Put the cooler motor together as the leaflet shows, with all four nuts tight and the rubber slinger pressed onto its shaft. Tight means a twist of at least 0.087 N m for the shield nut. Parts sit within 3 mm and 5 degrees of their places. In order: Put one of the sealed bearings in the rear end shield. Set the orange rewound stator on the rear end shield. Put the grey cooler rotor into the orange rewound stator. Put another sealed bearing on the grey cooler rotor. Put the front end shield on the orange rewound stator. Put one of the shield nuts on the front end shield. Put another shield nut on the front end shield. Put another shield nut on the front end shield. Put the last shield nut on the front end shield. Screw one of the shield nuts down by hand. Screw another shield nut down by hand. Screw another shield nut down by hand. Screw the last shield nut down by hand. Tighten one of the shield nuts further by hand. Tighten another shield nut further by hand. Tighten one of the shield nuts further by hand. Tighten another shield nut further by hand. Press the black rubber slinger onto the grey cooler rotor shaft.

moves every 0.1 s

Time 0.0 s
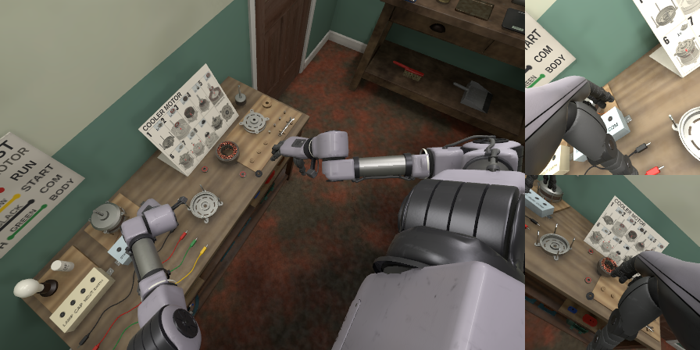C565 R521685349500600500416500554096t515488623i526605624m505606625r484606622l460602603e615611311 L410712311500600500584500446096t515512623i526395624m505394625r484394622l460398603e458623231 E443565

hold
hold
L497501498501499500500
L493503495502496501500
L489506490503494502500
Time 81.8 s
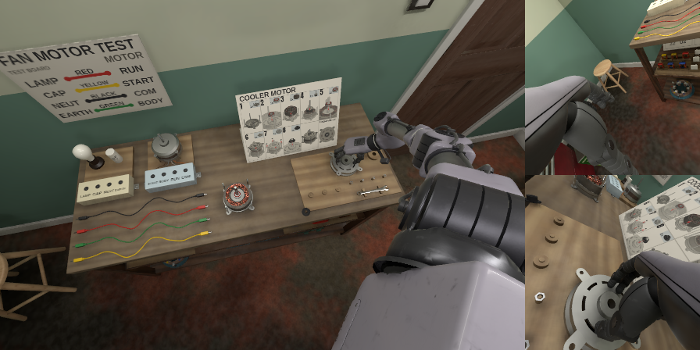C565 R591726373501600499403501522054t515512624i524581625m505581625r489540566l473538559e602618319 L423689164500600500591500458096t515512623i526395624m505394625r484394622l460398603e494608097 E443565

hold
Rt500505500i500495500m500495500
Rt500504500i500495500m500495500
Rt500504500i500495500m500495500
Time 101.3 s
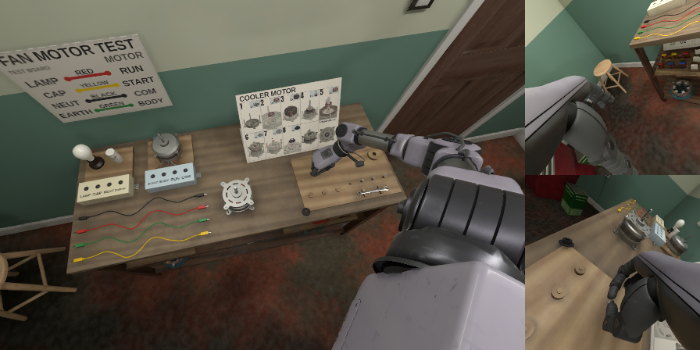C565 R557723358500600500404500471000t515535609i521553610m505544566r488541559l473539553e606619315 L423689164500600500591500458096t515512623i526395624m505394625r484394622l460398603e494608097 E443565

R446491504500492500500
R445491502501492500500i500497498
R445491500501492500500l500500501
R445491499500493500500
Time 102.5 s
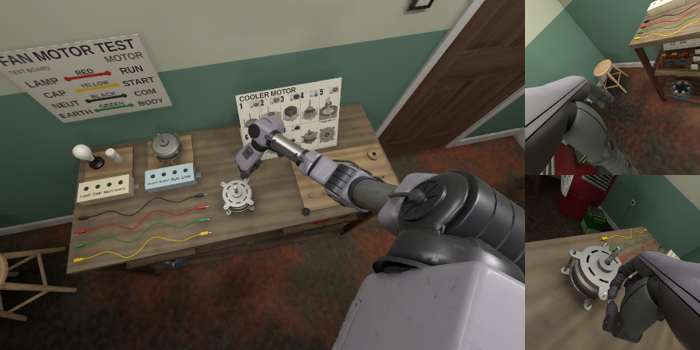C565 R486713352500600500420500441000t515535609i521554610m505544566r488541559l473539554e555642310 L423689164500600500591500458096t515512623i526395624m505394625r484394622l460398603e494608097 E443565

R445495484501491500500
R446496483501490500500
R453500484500491500500t501504498i500496498
R464504487500491500500i500497498
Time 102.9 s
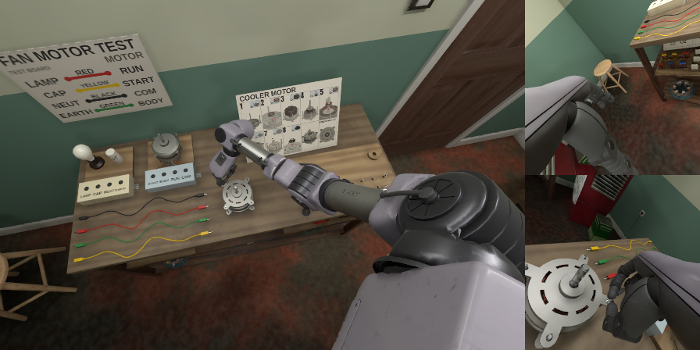C565 R465713345500600500428500430000t515535609i521554610m505544566r488541559l473539554e532639307 L423689164500600500591500458096t515512623i526395624m505394625r484394622l460398603e494608097 E443565

R479505492500493500500i500496498l500500499
R490503496t502505497i500495497m500501499r500501499
Ri500496498m500501498r500501498l500501498
R501500500t501504498i500497498m500500499r500501499l500500499
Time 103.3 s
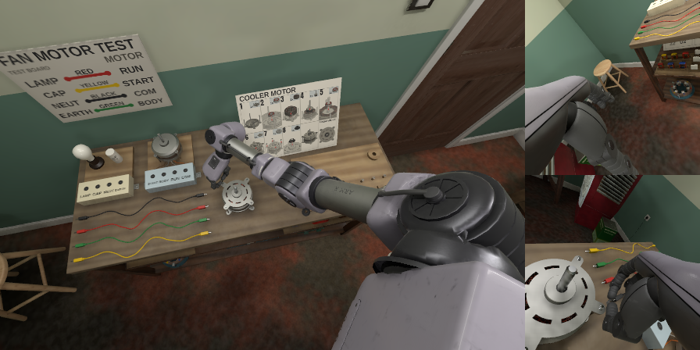C565 R461714344500600500432500427000t516535608i521554610m505545565r488542558l472539552e523636307 L423689164500600500591500458096t515512623i526395624m505394625r484394622l460398603e494608097 E443565

Rm500500501r500500501l500500501
R502502501
R504505501t501503499r500499501
R504507501
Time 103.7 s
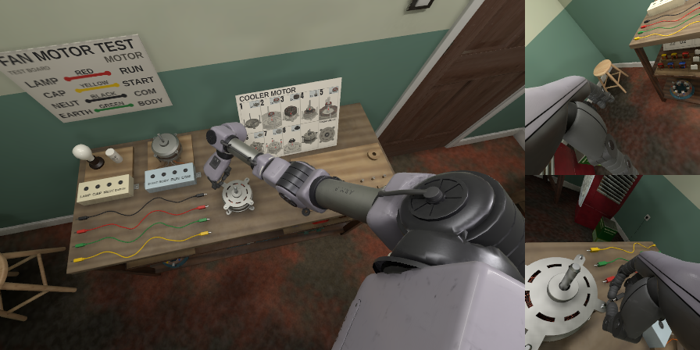C565 R462715344500600500432500427000t516535608i521554610m505545566r488542559l473539554e524636308 L423689164500600500591500458096t515512623i526395624m505394625r484394622l460398603e494608096 E443565

R503506501
R501504501
hold
hold
hold
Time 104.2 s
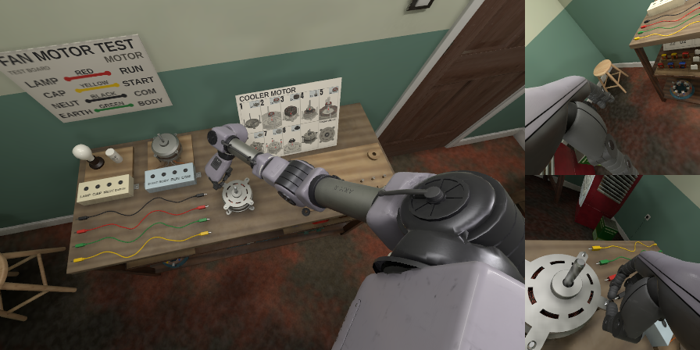C565 R463716344500600500432500427000t516535609i521554610m505545566r488541559l473539554e523635308 L423689164500600500591500458096t515512623i526395624m505394625r484394622l460398603e494608097 E443565

R499502498
R498503497
R498502498
R499502499
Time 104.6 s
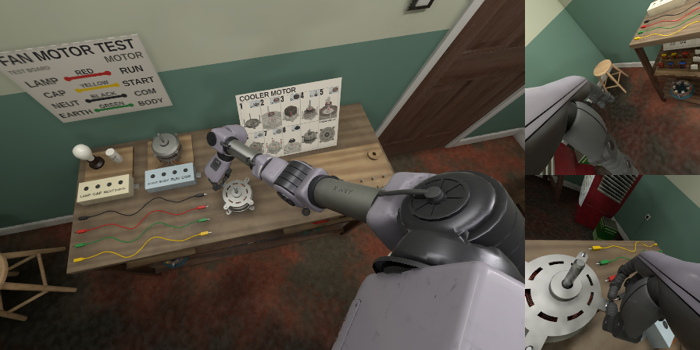C565 R462717343500600500432500427000t516535609i521554610m505545566r488541559l473539554e522635308 L423689164500600500591500458096t515512623i526395624m505394625r484394622l460398603e494608097 E443565

R499502499
hold
R499501500
R499501501
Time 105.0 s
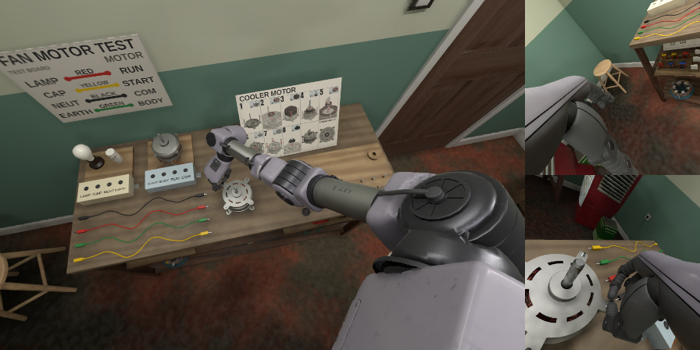C565 R462718343500600500432500427000t516535609i521554610m505545566r488541559l473539554e522634308 L423689164500600500591500458096t515512623i526395624m505394625r484394622l460398603e494608097 E443565

R499501500
hold
R500501499
R500501500
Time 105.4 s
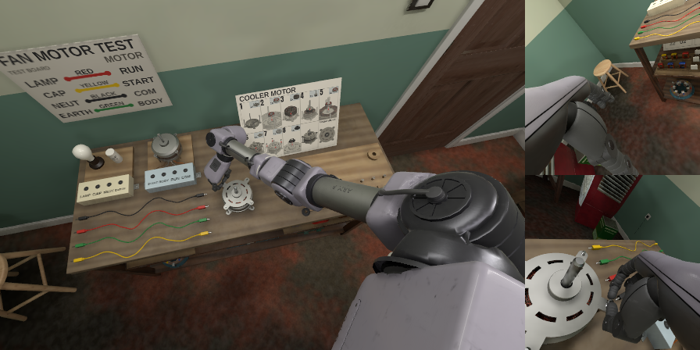C565 R461718343500600500432500427000t516535609i521554610m505545566r488541559l473539554e521634308 L423689164500600500591500458096t515512623i526395624m505394625r484394622l460398603e494608096 E443565

R500501500
R500501500
R500502500
R500502500500501499500
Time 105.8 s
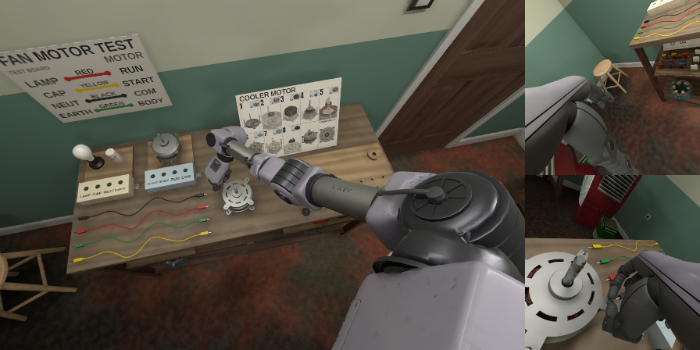C565 R462719343500600500432500427000t516534609i521553610m505545566r488541559l473539554e521633309 L423689164500600500591500458096t515512623i526395624m505394625r484394622l460398603e494608097 E443565

R499501500500506499500t501505498
R500501500500511500500i500496498
R500501500500514501500t501506497m500500499r500501499l500500499
R500501500500517500500t501507497i500495497m500500498r500501498l500501498
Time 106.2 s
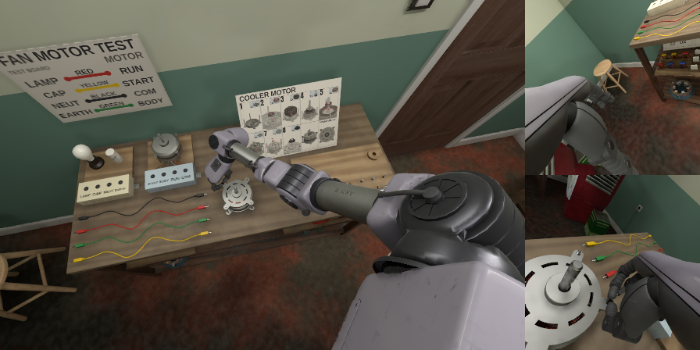C565 R461719344501600500424500435000t516534609i521554610m505545566r488541559l473539554e525637306 L423689164500600500591500458096t515512623i526395624m505394625r484394622l460398603e494608096 E443565

R500501501500530500500i500494497m500500497
R500501502500544500500t501508496r500501498l500501498
R501501502501550500500t501507497
R502501502501552500500t501508496
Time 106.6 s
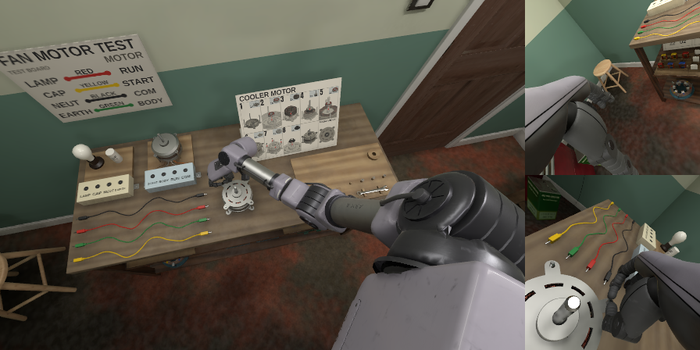C565 R462719344501600499401501488000t516535609i521554610m505545563r488543556l472540551e538647294 L423689164500600500591500458096t515512623i526395624m505394625r484394622l460398603e494608097 E443565

R502501502501552501500
R503501502501552501500
R503501502501549500500
R503501502501548499500
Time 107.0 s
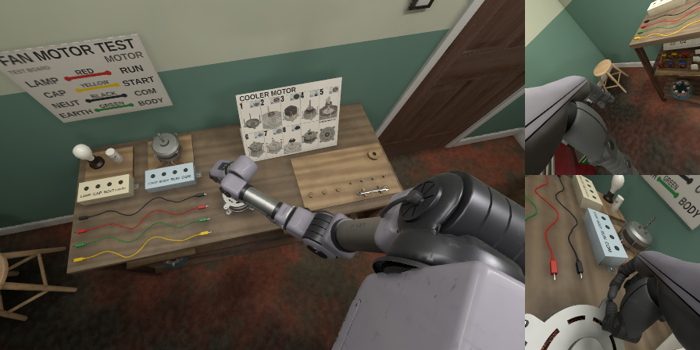C565 R462719345500600499419501559000t516535608i521554610m505545563r488543556l472540551e540651279 L423689164500600500591500458096t515512623i526395624m505394625r484394622l460398603e494608097 E443565

R503501502501549499500
R503501502501549500500
R503501501501550500500
R503501501501551499500
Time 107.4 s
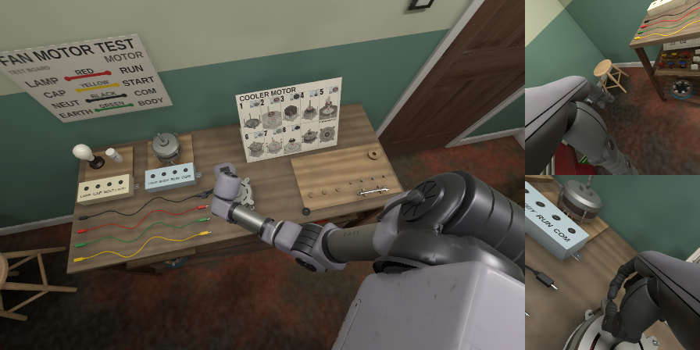C565 R463719345499600499478501598000t516534608i521554610m505545563r488543556l472540551e531650273 L423689164500600500591500458096t515512623i526395624m505394625r484394622l460398603e494608097 E443565

R503500501501540499500
R502500501501518499500
hold
hold
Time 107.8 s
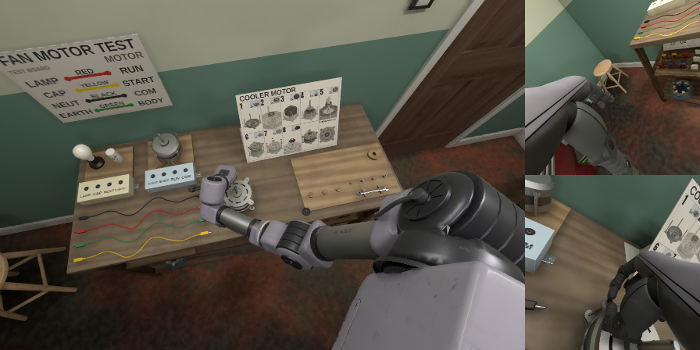C565 R463719345499600500514501599000t516534608i521553610m505545563r488543556l472540551e524647274 L423689164500600500591500458096t515512623i526395624m505394625r484394622l460398603e494608097 E443565

Rt500507497
Rt500504498i500497498
Rt500499500i500501500
hold
Rt500499500
Rt500499500i500502500
Rt500498500i500502500
